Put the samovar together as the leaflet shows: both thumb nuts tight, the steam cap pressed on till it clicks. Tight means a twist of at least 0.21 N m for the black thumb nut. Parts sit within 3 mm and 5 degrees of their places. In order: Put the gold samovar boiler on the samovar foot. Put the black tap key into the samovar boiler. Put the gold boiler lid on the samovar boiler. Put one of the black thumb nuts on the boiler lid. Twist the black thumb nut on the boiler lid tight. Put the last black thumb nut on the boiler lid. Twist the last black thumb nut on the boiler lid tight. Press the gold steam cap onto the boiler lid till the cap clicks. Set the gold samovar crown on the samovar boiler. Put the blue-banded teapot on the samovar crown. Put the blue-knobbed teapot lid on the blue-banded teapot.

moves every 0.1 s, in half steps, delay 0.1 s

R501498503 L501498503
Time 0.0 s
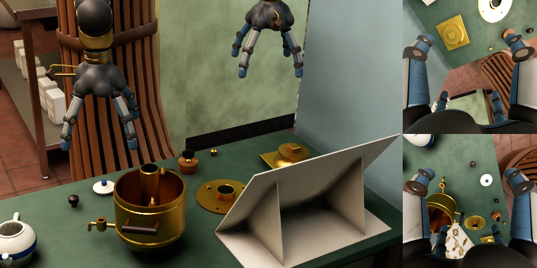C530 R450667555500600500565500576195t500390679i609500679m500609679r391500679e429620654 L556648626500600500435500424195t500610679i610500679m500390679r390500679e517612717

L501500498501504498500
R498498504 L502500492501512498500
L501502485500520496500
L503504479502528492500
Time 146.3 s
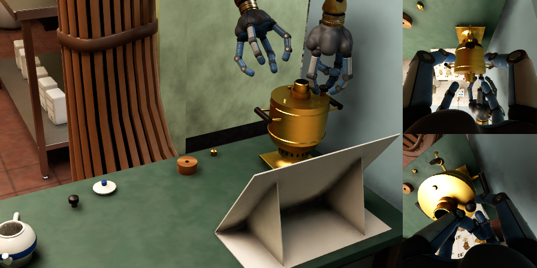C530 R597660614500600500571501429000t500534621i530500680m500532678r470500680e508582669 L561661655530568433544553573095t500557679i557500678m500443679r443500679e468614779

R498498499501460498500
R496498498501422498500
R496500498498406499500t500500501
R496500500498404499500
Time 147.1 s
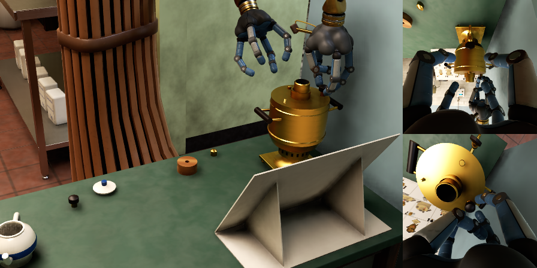C530 R597660614499600500597501526000t500534621i530500679m500532678r470500679e504586664 L561661655530568433544553573095t500557679i557500678m500443679r443500679e468614779

R496498498500404500500t500500501
R496498500500412500500t500500503
R497498501501446498500t500500501e499500493
R497498501501482498500t500500499
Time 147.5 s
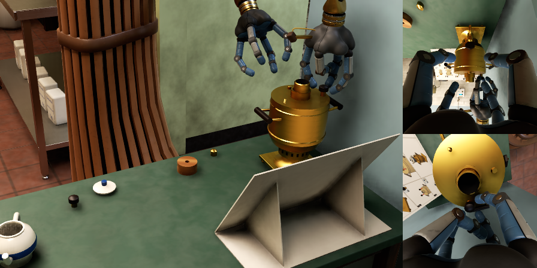C530 R597660615499600500555500583000t500534623i530500679m500532678r470500679e502588659 L561661655530568433544553573095t500557679i557500678m500443679r443500679e468614779

R497498501
R496498500500500500500
hold
R498498499t500500501i496500500r504500500
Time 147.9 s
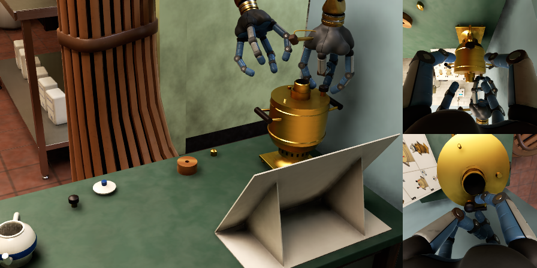C530 R596660615500600500548500588000t500534622i530500679m500532678r470500679e502588660 L561661655530568433544553573095t500557679i557500678m500443679r443500679e468614779

Rt500500502
Rt500500501i496500500r504500500
Rt500500499i496500500r504500500
Rt500500498i496500500r504500500
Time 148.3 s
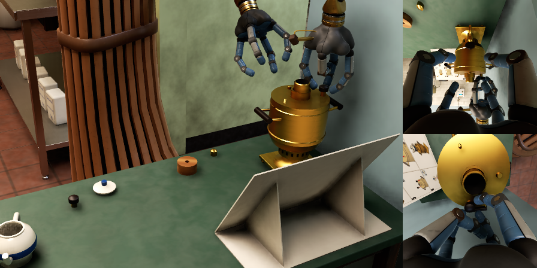C530 R597660614500600500548500588000t500534624i526500679m500532678r473500679e502588660 L561661655530568433544553573095t500557679i557500678m500443679r443500679e468614779

Ri496500500r504500500
Ri496500500r504500500
Rt500500498i496500500r504500500
Ri495500499
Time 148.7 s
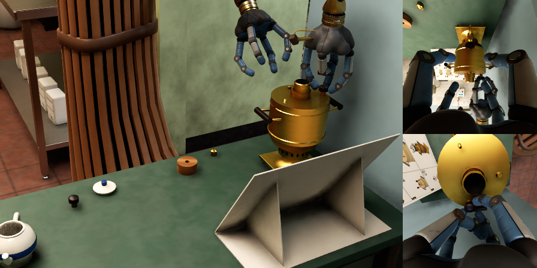C530 R597660614500600500548500588000t500534622i522500680m500532678r477500680e502588660 L561661655530568433544553573095t500557679i557500678m500443679r443500679e468614779

Ri495500499r504501500
Ri494500498
Rt500500501i493500498r505501499
Rt500500502i492500496r507501497
R497500501500506500500i491500496r509500496
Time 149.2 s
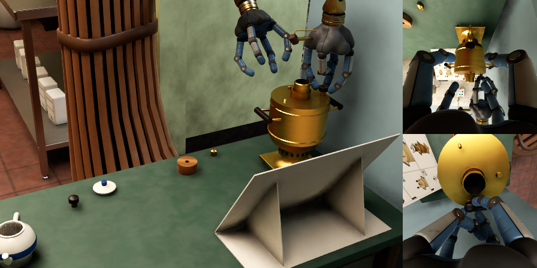C530 R597660614500600500548500588000t500534620i520500681m500532678r477500682e502588660 L561661655530568433544553573095t500557679i557500678m500443679r443500679e468614779

R497500501500534500500
R496500500500564500500
R496500500500578500500
R497500501500582500500
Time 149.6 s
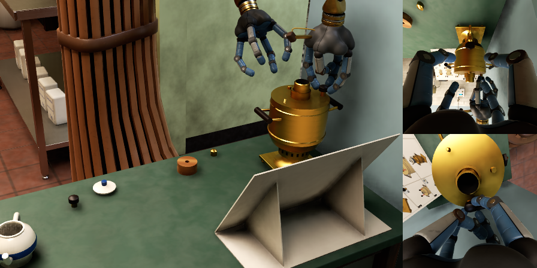C530 R597660614500600500569500573000t500534622i520499680m500532678r477502681e503588661 L561661655530568433544553573095t500557679i557500678m500443679r443500679e468614779

R497500501500582500500
R496500498500574500500e514486513
R496500498500546500500
Rr507497497
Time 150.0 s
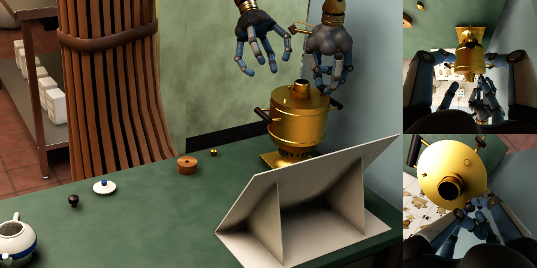C530 R597660614500600500598500521000t500534622i520498680m500532678r478503681e504586664 L561661655530568433544553573095t500557679i557500678m500443679r443500679e468614779

Rr509494496
hold
R496500500500504500500r509493496
R496500500500534500500t500500498
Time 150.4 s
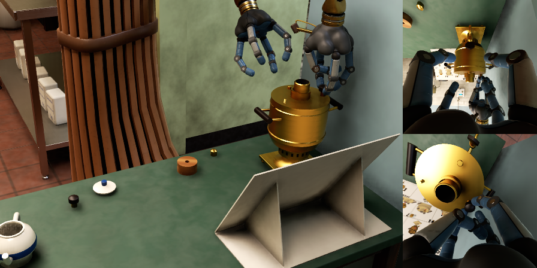C530 R597660614500600500599500514000t500534622i520499681m500532678r478501681e505586665 L561661655530568433544553573095t500557679i557500678m500443679r443500679e468614779

R496500500500564500500i492501496
R496498500500576500500
R496498498500580500500
R496498498500580500500
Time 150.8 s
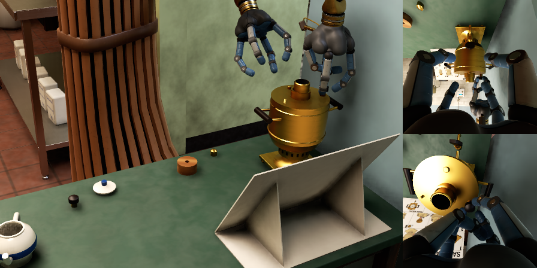C530 R597660614500600500596500474000t500534620i520500680m500532678r478497681e506585667 L561661655530568433544553573095t500557679i557500678m500443679r443500679e468614779

R496498500500574500500e514484511
R496498500500546500500
R496500500499516502500
hold
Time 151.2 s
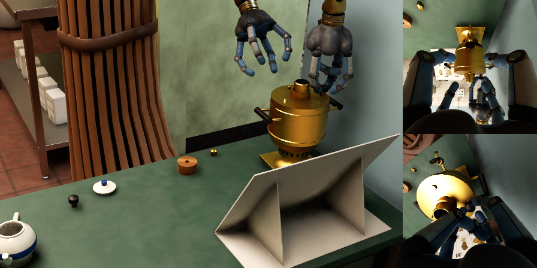C530 R597660614501600501571500430000t500534620i521500681m500532678r479497681e507582669 L561661655530568433544553573095t500557679i557500678m500443679r443500679e468613779

hold
Rt500499499i504500500r496500500
hold
Ri504500500r496500500
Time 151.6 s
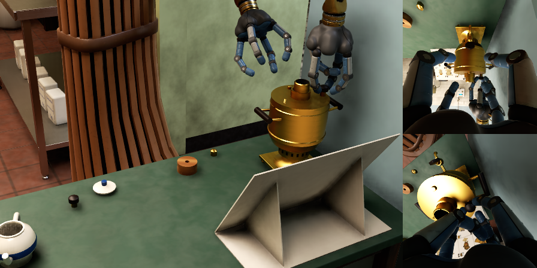C530 R597660614500600500570500429000t500534619i522500681m500532678r478497681e508582669 L561661655530568433544553573095t500557679i557500678m500443679r443500679e468613779

Rt500500501i504500500r496500501
hold
Rt500501502r497502499
Rt500501502i503500499r496502500
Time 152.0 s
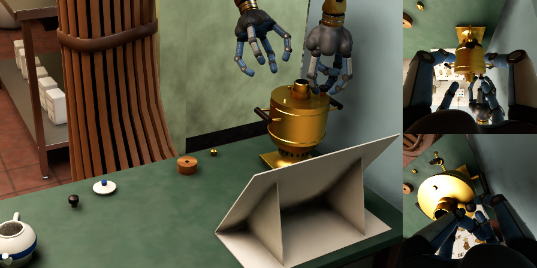C530 R597660614500600500571500429000t500534620i527500680m500532678r474497681e508582669 L561661655530568433544553573095t500557679i557500678m500443679r443500679e468613779

Ri503500500r496502500
Ri502500499r497502499
Rt500499498
Rr500501499
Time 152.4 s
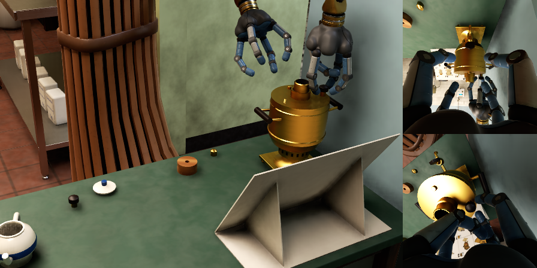C530 R597660614500600500571500429000t500534622i529500680m500532678r470500680e508582669 L561661655530568433544553573095t500557679i557500678m500443679r443500679e468613779

hold
R498498499501494498500
R498496499501460498500
R496498498500422500500t500501501
R496500498500406500500t500501502
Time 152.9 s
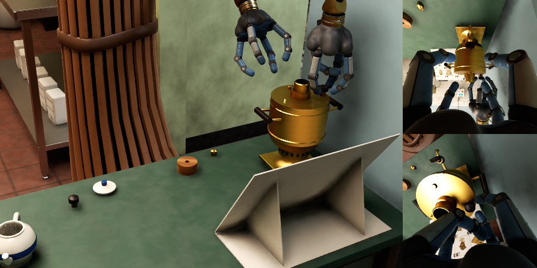C530 R597660614500600500579500439000t500533620i529500679m500532678r470500679e507583668 L561661655530568433544553573095t500557679i557500678m500443679r443500679e468613779

R497498501500404500500e495508482
R497498501500404500500
R496498500501404498500
R496498498501404498500t500500501
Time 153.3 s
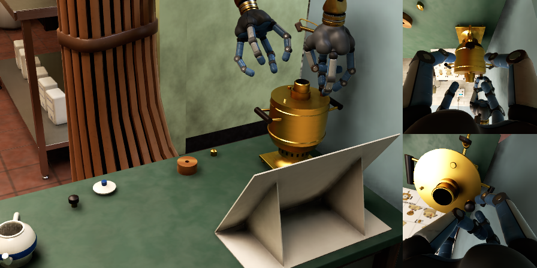C530 R597660614500600500600500508000t500535622i529500679m500532678r470500679e505585665 L561661655530568433544553573095t500557679i557500678m500443679r443500679e468614779

R496498498500404500500t500500502e497502483
R496500500500404500500t500500501
R497500501501412498500t500500499
R496498498500446500500
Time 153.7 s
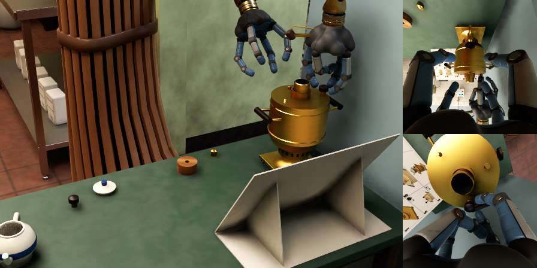C530 R597660615500600500568500573000t500535623i529500679m500532678r470500679e503587661 L561661655530568433544553573095t500557679i557500678m500443679r443500679e468614779

R496496498500482500500
hold
Rt500500501
Rt500500502i496500500r504500500
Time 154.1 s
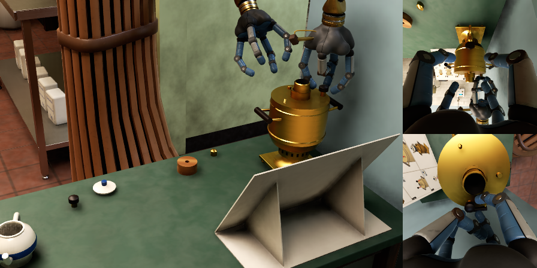C530 R597660614500600500548500588000t500535622i529500679m500532678r470500679e502588660 L561661655530568433544553573095t500557679i557500678m500443679r443500679e468614779

Rt500500501
Rt500500499i496500500r504500500
Ri496500500r504500500
Ri496500500r504500500
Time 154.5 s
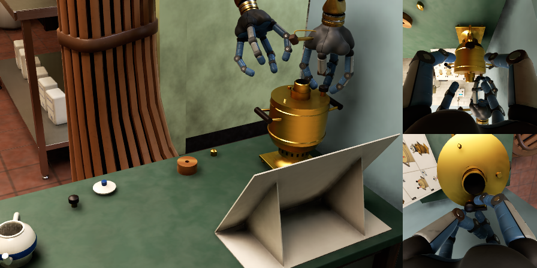C530 R597660615500600500549500587000t500535623i526500679m500532678r473500680e502588660 L561661655530568433544553573095t500557679i557500678m500443679r443500679e468614779

Ri496500500r504500500
Ri496500500r504500500
Rt500499498i496500500r504500500
Rt500499499i495500500r504500500
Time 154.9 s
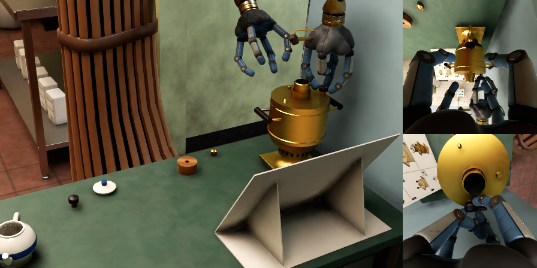C530 R597660614500600500549500587000t500534622i522500680m500532678r477500680e502588660 L561661655530568433544553573095t500557679i557500678m500443679r443500679e468614779

Rt500499498i495499499
Rt500500499i494499498r506499499
Ri491499496r508499497
Rt500501501r509499496
R498502499500504500500t500500502r509500496
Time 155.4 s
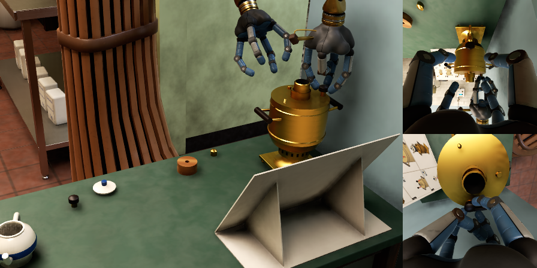C530 R597660615500600500549500587000t500534620i520500681m500532678r477500682e502588660 L561661655530568433544553573095t500557679i557500678m500443679r443500679e468614779

R496500500500534500500t500500502
R496500500500564500500
R497500501500578500500
R498500499500582500500e513486515
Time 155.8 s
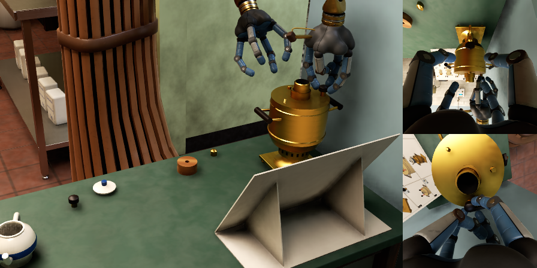C530 R597660615500600500569500573000t500534622i520498681m500532678r478502681e503588661 L561661655530568433544553573095t500557679i557500678m500443679r443500679e468614779

R496500498500582500500
R496500498500574500500
R498500499500544500500
R496500498500516500500
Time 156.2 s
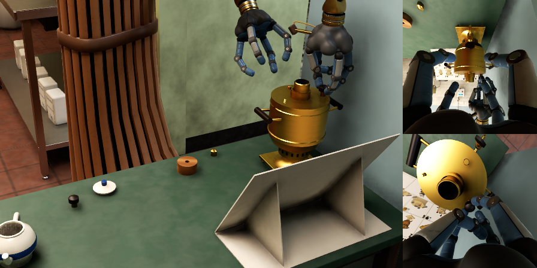C530 R597660614500600500598500521000t500534622i520498681m500532678r478502681e505586664 L561661655530568433544553573095t500557679i557500678m500443679r443500679e468614779

hold
hold
R496500500500532500500
R496500500500566500500
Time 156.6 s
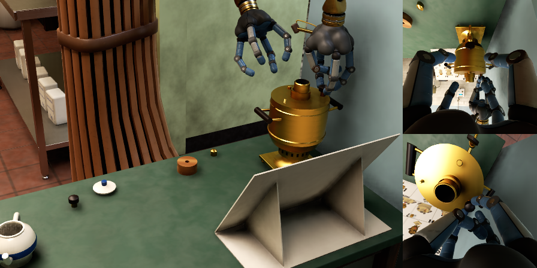C530 R597660614500600500599500513000t500534622i520497681m500532678r478502681e505586664 L561661655530568433544553573095t500557679i557500678m500443679r443500679e468614779

R496500498500578500500e514484511
R496500498500580500500
R496500500500580500500
R496500500500574500500
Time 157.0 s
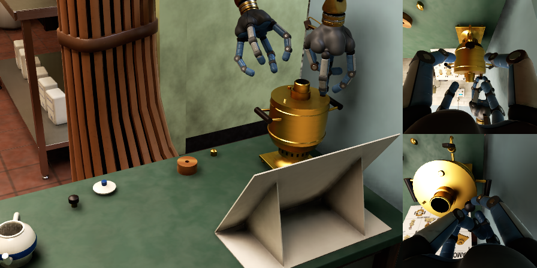C530 R597660614500600500591500459000t500534622i520497681m500532678r479503681e507584667 L561661655530568433544553573095t500557679i557500678m500443679r443500679e468613779

R495500497500546500500
R495500497499516502500
hold
hold
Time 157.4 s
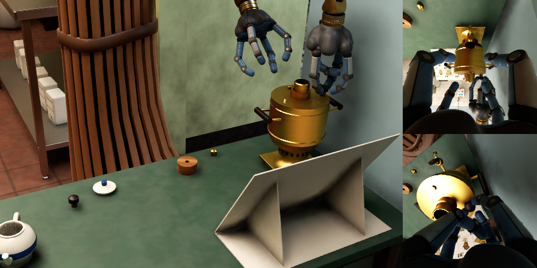C530 R597660614500600500570500429000t500534622i521498681m500532678r479503681e508582669 L561661655530568433544553573095t500557679i557500678m500443679r443500679e468613779

Rt500500498i504500500r496500500
hold
Rt500500498i504500500r496500500
Ri504500500r495500500
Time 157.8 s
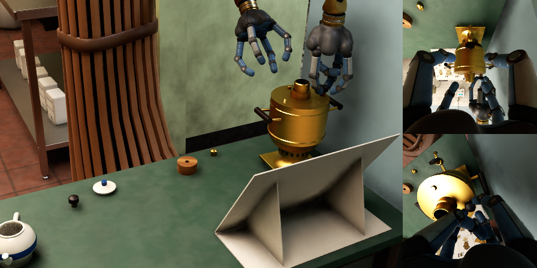C530 R597660614500600500571500429000t500534620i523498681m500532678r477503681e508582669 L561661655530568433544553573095t500557679i557500678m500443679r443500679e468613779

R497498501t500500501r498500500
Ri502501500r498499500
Rt500500502i502502499r498498499
Ri503502500r496498500
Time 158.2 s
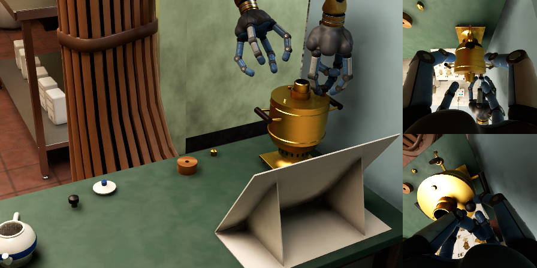C530 R597660614500600500571500429000t500534620i527498681m500532678r473502681e508582669 L561661655530568433544553573095t500557679i557500678m500443679r443500679e468613779

Ri503501500r497499500
Ri502501499r499499499
Rt500500498r500499499
hold
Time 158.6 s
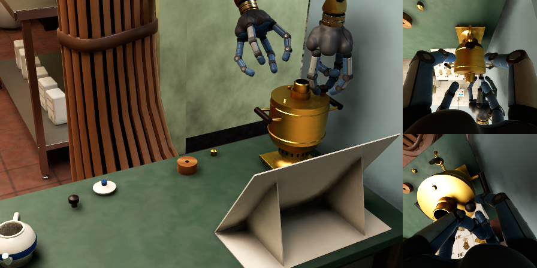C530 R597660614500600500571500429000t500534622i530500680m500532678r471500680e508582669 L561661655530568433544553573095t500557679i557500678m500443679r443500679e468613779

R497498501501494498500t500500499r500500499
R497498501501460498500t500500501
R496498498500422500500t500500502
R496498498500406500500e497506483
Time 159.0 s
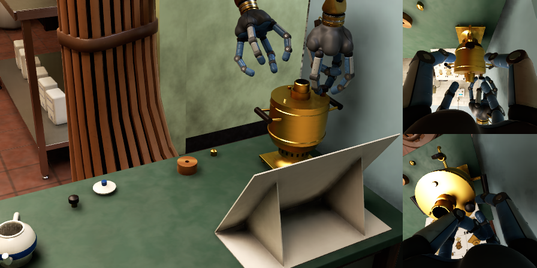C530 R597660614500600500584500446000t500534621i530500679m500532678r471500679e507583668 L561661655530568433544553573095t500557679i557500678m500443679r443500679e468613779

R497498501500404500500
R497496501500404500500
R496498500500404500500
R496498500501404498500t500500501
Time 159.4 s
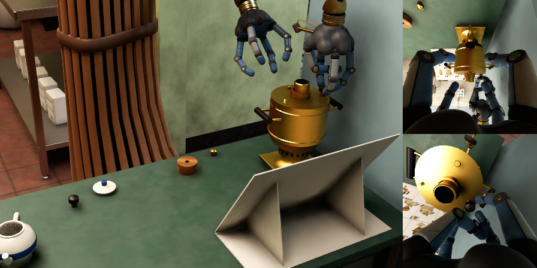C530 R597660614500600500599500517000t500534622i530500679m500532678r471500679e505586665 L561661655530568433544553573095t500557679i557500678m500443679r443500679e468614779

R496498498501404498500t500500502e496502480
R496498498500404500500t500500501
R498498499500410500500t500500499
R497500501500446500500
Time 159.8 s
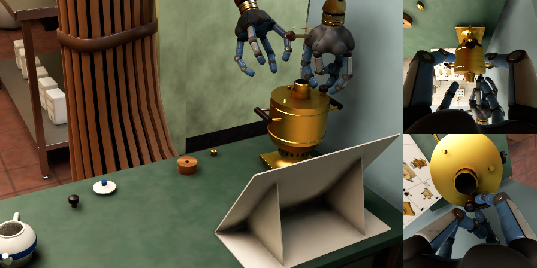C530 R597660614500600500562500579000t500534623i530500679m500532678r471500679e503587661 L561661655530568433544553573095t500557679i557500678m500443679r443500679e468613779

R496498500501482498500
hold
R497498501t500500501
Rt500500502
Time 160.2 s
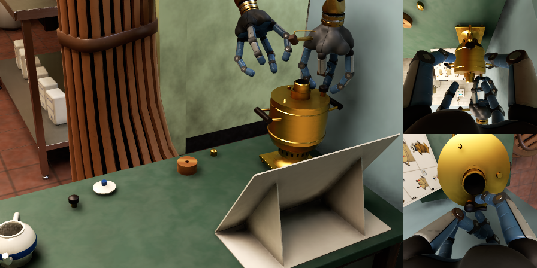C530 R597660615500600500548500588000t500534622i530500679m500532678r471500679e502588659 L561661655530568433544553573095t500557679i557500678m500443679r443500679e468613779

Rt500500501
R496500498t500500498
Rt500500498
hold
